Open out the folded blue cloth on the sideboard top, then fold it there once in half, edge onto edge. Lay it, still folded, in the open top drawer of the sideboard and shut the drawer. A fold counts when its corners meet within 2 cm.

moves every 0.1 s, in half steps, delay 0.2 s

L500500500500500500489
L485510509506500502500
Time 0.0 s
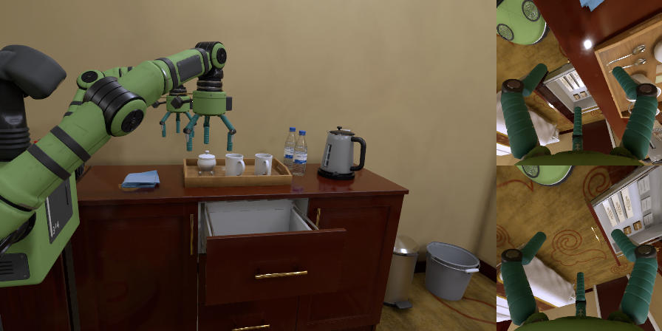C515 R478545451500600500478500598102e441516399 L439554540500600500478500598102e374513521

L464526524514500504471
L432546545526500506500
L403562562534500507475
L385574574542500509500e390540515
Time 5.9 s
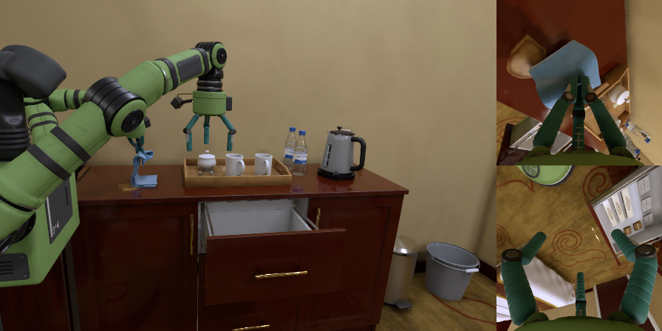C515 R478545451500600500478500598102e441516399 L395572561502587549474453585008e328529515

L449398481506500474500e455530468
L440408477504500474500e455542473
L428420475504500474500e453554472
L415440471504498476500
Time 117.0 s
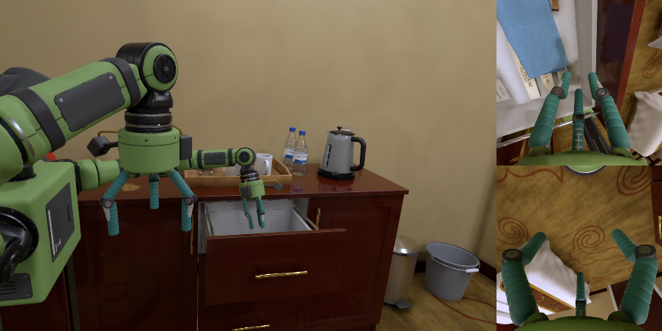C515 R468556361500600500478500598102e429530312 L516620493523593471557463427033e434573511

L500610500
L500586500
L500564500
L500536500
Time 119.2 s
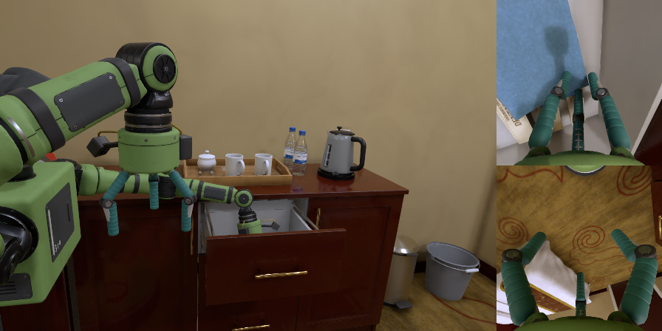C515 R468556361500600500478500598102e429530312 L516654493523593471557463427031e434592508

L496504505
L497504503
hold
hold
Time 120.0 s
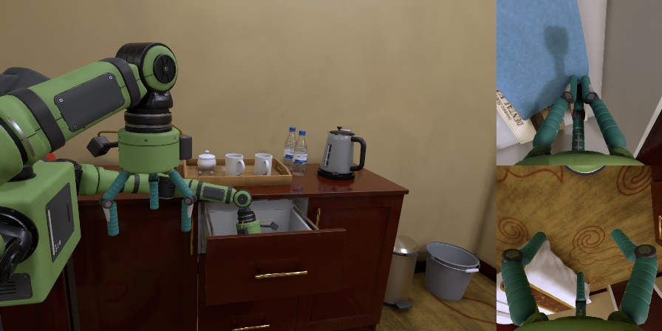C515 R468556361500600500478500598102e429530312 L516655494523593471557463427009e433592509

hold
L500502500
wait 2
L499496502e503490503
L499490502
L498486506
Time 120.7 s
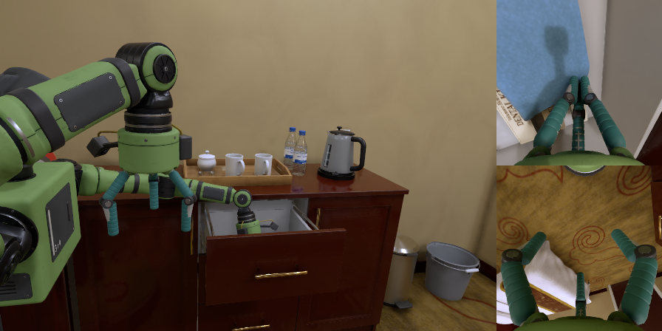C515 R468556361500600500478500598102e429530312 L515655494523593471557463427006e433592509

L498484506
L498486506
hold
hold
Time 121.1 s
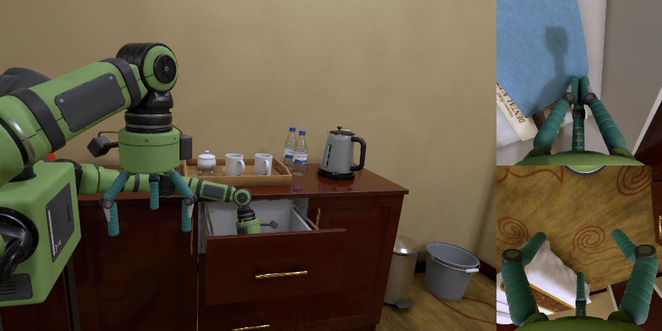C515 R468556361500600500478500598102e429530312 L515653495523593471557463427006e433591510

hold
hold
L496498505500502500500
L491496511500506500500
L487498516500508500500
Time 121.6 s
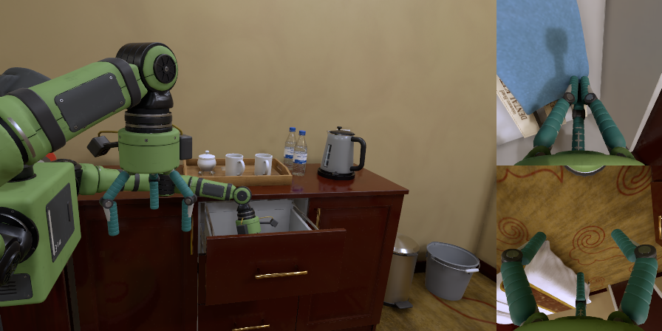C515 R468556361500600500478500598102e429530312 L515652495523593471557463427006e432590511

L484500517497508501500
L484506513499506502500
L487508510
L491510505500504500500
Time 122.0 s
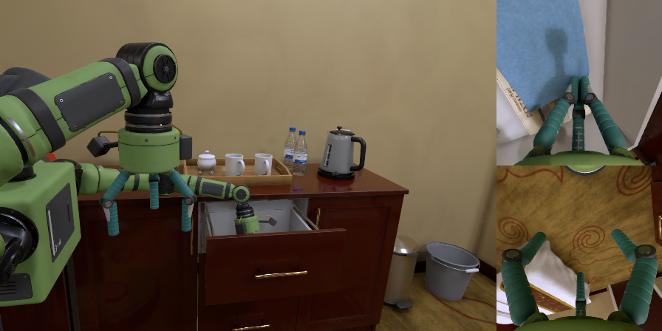C515 R468556361500600500478500598102e429530312 L513652497522593470554463425006e431590512

L497510503
hold
hold
hold
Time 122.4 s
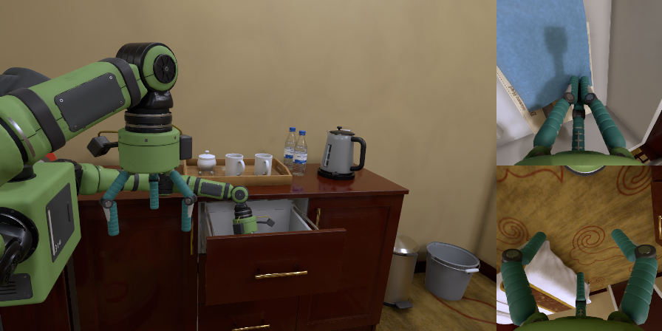C515 R468556361500600500478500598102e429530312 L512653498521593469553463424006e430591513

hold
L500498500500500500515
L500496500500500500530
L500492500
L500490500
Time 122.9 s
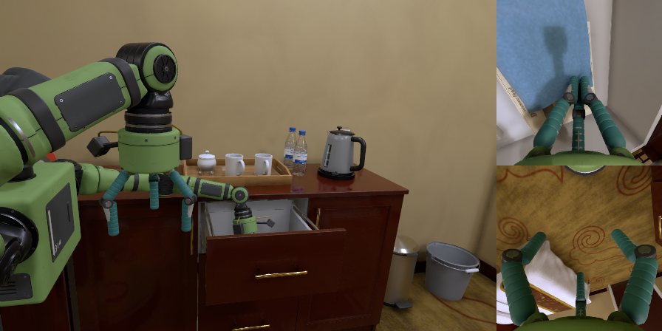C515 R468556361500600500478500598102e429530312 L512654499521593469553463424011e430591513

L500484500
L500476500
L499456502
L497432503
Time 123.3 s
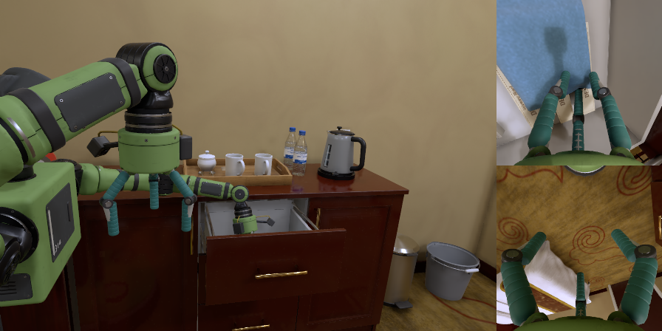C515 R468556361500600500478500598102e429530312 L512652498521593469553463424036e430590513

L497400503502498501500
L498374499504498500495e493436517
L503358488509498499500e504424506
L505354476513498501491e510418491
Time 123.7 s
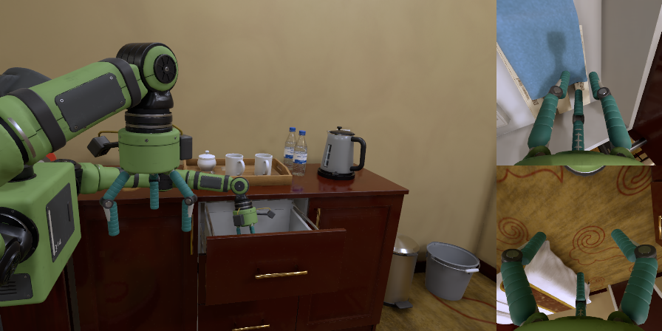C515 R468556361500600500478500598102e429530312 L511641499521593469553463424036e429584516

L508356464517496501500
L509360456521494502492
L507374442532492500500
L502388423542488502491
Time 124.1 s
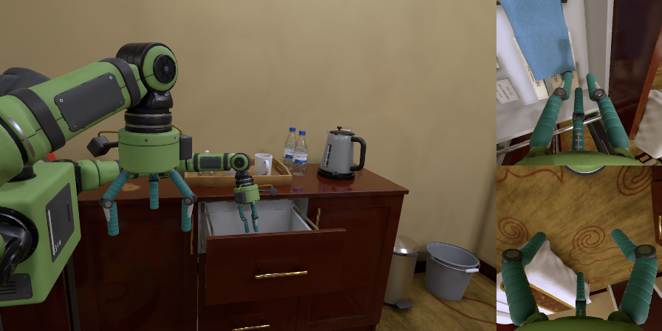C515 R468556361500600500478500598102e429530312 L512620496522594475554467422027e430574515

L494408404554486501500
L493426391560484501497
L490458383565482501500e544438378
L491486381566482502494
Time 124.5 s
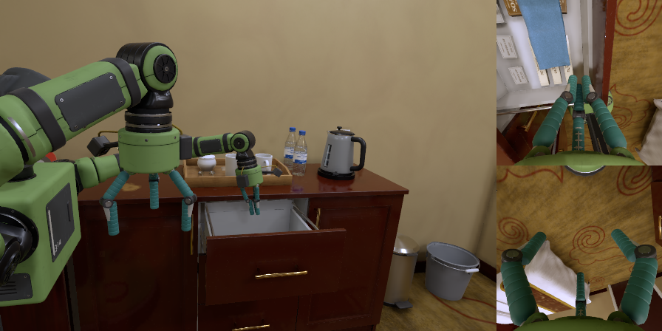C515 R468556361500600500478500598102e429530312 L513601485522598496559484421010e435561507

L492512388563482500500
L494522400556486500500
L494522420546488499500
L495518439534492501500
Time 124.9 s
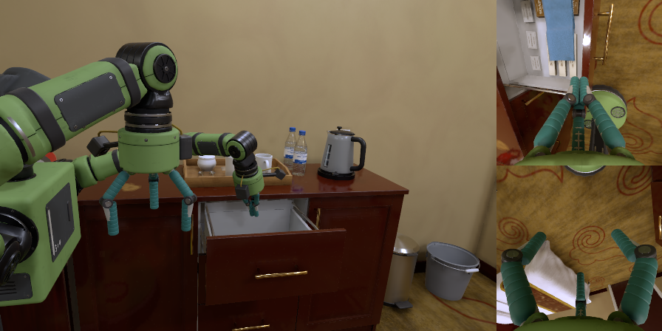C515 R468556361500600500478500598102e429530312 L511596466520592533566512426002e442554486

L496512464520494499500
hold
hold
hold
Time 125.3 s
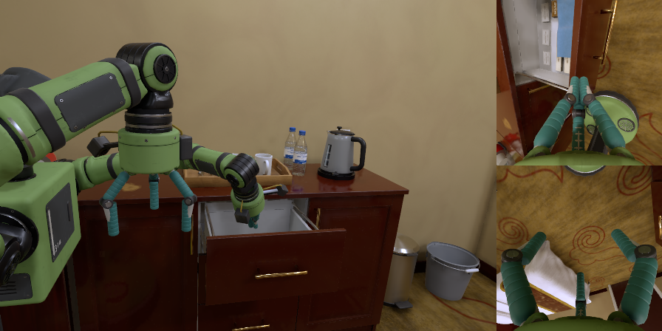C515 R468556361500600500478500598102e429530312 L510599455517583554570528435002e446556467

hold
hold
L501524503
L500552504
L500590506
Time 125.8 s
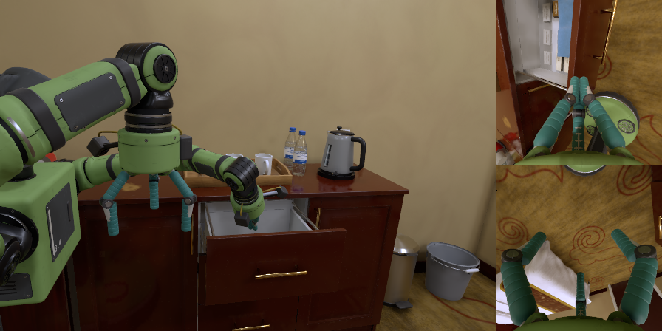C515 R468556361500600500478500598102e429530312 L510600454517582555571528435002e446556467

L499610508
L494612519e507546529
L491598531
L489566543
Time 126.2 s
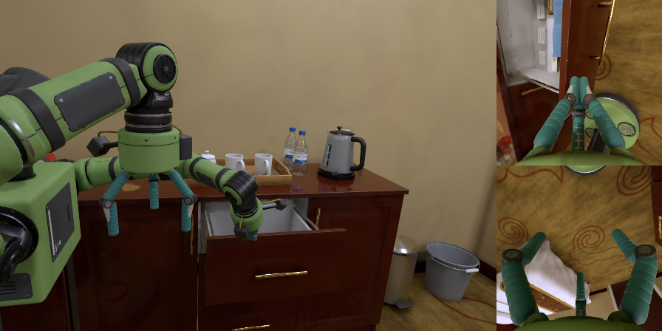C515 R468556361500600500478500598102e429530312 L510611455517582555571529435002e447562469

L489536547499500502500
L488514551
L487502557
L484500576
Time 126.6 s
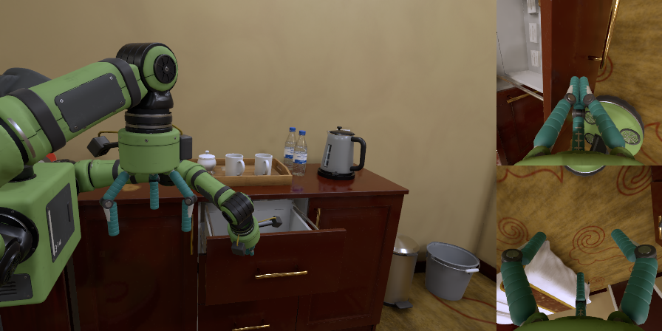C515 R468556361500600500478500598102e429530312 L509624461517582555571528435002e447567476

L479500597
L476500609
L475500613
L476500611
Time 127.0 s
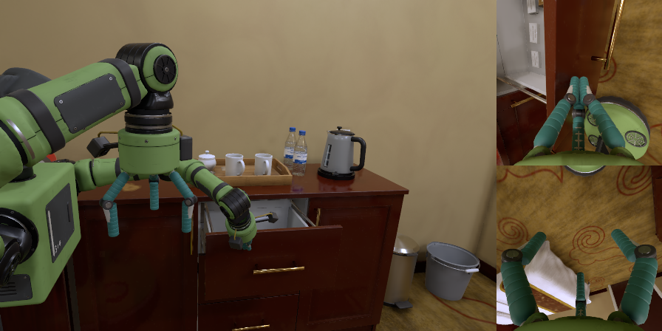C515 R468556361500600501478499598102e429530312 L507624470517582554570528435002e445566486

L476500609e460490581
L476500611e457490577
L476500611e455488572
L478500612
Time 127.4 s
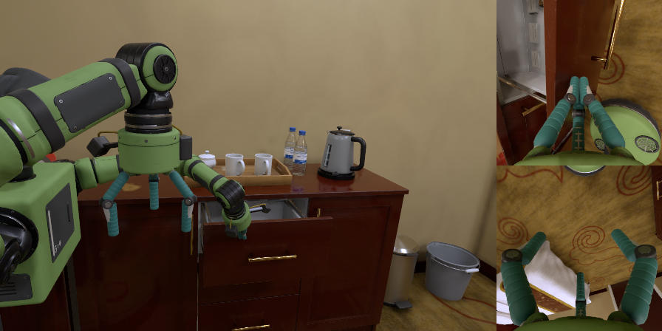C515 R468556361500600501478499598102e429530312 L503624487517582554570528435002e440565500

L478500612
L478500612
L478500612
L478500612
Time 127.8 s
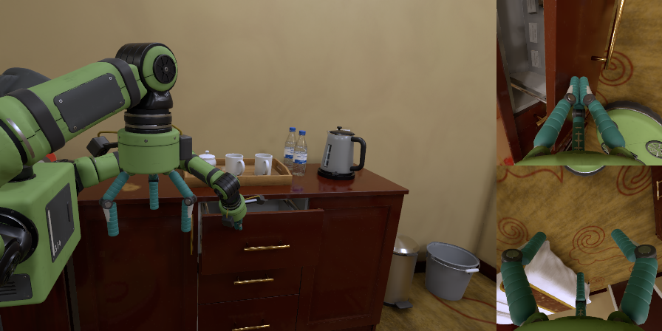C515 R468556361500600501478499598102e429530312 L499624504517582554570528435002e432563511

L478500610
L479500604
L481500594
L484500576
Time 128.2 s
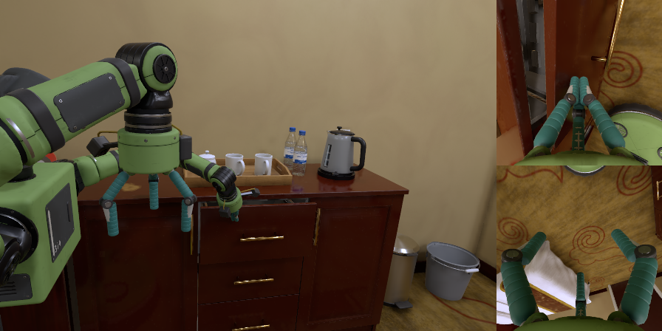C515 R468556361500600501478499598102e429530312 L495624520517582554570529435002e424564520

L489500558
L494500536e485492509
L497500518e491496505
Le497496501
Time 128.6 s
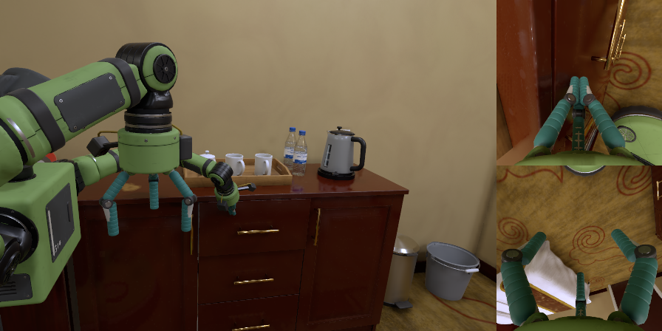C515 R468556361500600500478500598102e429530312 L493624533517582554570529435002e418565526

hold
L500500500
hold
L502494490
